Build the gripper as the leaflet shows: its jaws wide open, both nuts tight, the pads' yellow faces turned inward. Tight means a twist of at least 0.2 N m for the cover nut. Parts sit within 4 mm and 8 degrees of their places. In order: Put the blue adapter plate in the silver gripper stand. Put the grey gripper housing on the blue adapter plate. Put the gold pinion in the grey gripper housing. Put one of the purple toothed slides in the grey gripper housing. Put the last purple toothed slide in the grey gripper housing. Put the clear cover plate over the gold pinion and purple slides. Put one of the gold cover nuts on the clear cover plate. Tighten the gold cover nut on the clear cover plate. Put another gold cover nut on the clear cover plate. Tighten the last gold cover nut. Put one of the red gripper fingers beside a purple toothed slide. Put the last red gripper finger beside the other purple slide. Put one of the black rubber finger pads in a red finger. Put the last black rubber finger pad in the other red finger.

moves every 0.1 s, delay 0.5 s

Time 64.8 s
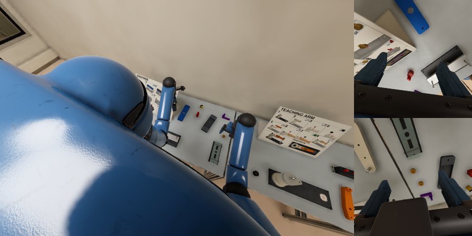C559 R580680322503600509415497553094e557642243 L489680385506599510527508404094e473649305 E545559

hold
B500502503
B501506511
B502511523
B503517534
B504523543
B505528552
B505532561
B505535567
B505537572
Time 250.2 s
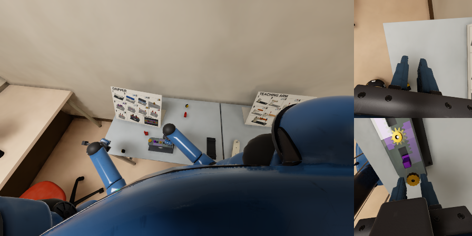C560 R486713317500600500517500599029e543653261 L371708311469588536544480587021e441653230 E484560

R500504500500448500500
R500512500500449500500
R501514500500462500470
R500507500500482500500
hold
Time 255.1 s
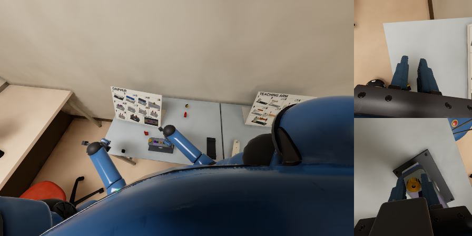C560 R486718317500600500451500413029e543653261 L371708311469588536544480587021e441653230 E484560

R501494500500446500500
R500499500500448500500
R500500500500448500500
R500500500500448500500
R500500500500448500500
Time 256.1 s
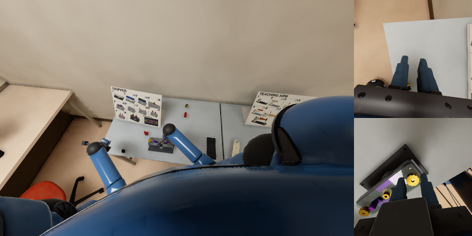C560 R486713317500600500587500451029e543653260 L371708311469588536544480587021e441653230 E484560

R500500500500448500500
R500500500501448500500
R500500500501448500500
R500500500500448500500
R500499500500448499500
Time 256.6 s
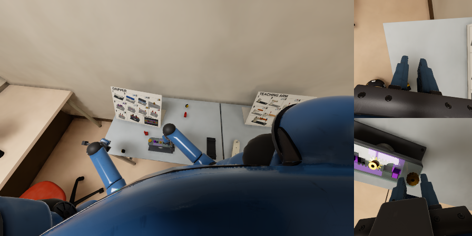C560 R486713317500600500588500547029e543653261 L371708311469588536544480587021e441653230 E484560

R500499500500448499500
R500500500500448500500
R500500500500448500500
R500500499500447500500
R500501499500448500500
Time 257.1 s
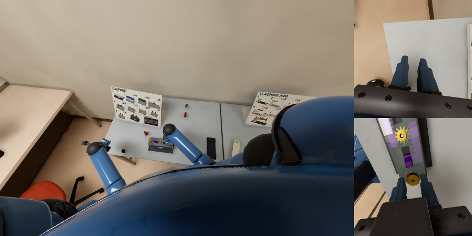C560 R486713317499600500507500600029e543653260 L371708311469588536544480587021e441653230 E484560

R500509500500449500500
R500515500500453500470
R500511500500471500500
hold
hold
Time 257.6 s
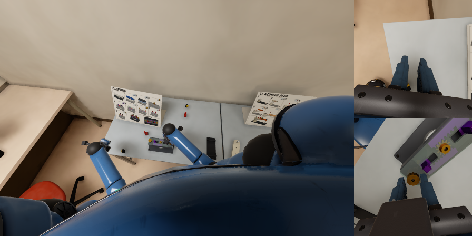C560 R486713317500600500420500560029e543653261 L371708311469588536544480587021e441653230 E484560

hold
hold
R500500500500524500500
R500500500500548500500
R500500500500556500500
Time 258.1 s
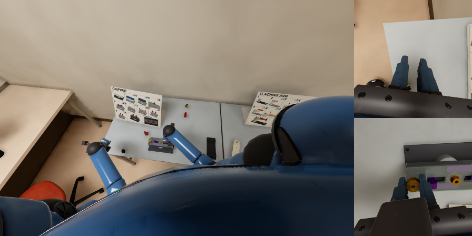C560 R486717317500600500400500499025e543653261 L371708311469588536544480587021e441653230 E484560

R501500500500556500500
R501500500500557500500
R501500500500557500500
R501500500500557500500
R501500500500557500500
R501500500500557500500
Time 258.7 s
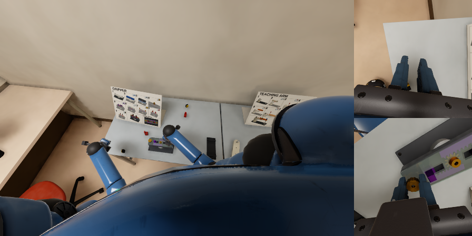C560 R486717317500600500416500554024e543653261 L371708311469588536544480587021e441653230 E484560

R501500500500557500500
R501500500500557500500
R501500500500557500500
R501500500500556500500
R501500500500556500500
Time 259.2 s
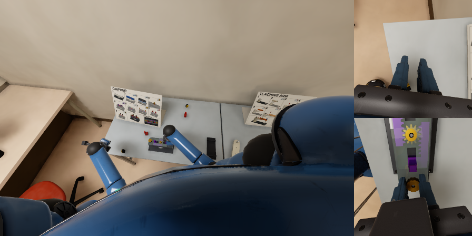C560 R486717317500600500509500600024e543653261 L371708311469588536544480587021e442653230 E484560

R501500500500557500500
R501500500500557500500
R500500500500556500500
R500500500500557500500
R500500500500557500500
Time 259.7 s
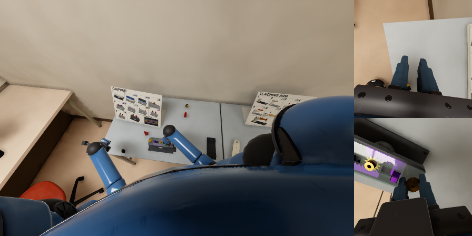C560 R486718317500600500596500528024e543653261 L371708311469588536544480587021e442653230 E484560

R500500500500556500500
R500500500500556500500
R500500500500557500500
R500500500500557500500
R500500500500553500500
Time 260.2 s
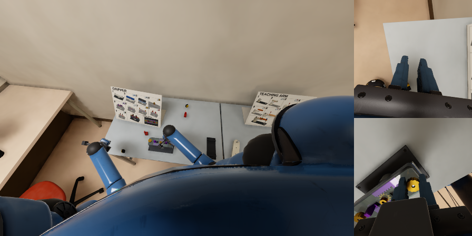C560 R486718317500600500576500435024e543653261 L371708311469588536544480587021e441653230 E484560

R500500500500533500500
R500500500500511500500
hold
hold
R500500500500500500514
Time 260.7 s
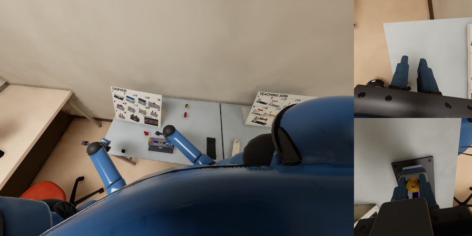C560 R486718317500600500478500402024e543653261 L371708311469588536544480587021e441653230 E484560

R500500500500500500505
hold
hold
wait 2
R500498500500488500500
R500493500500465500500
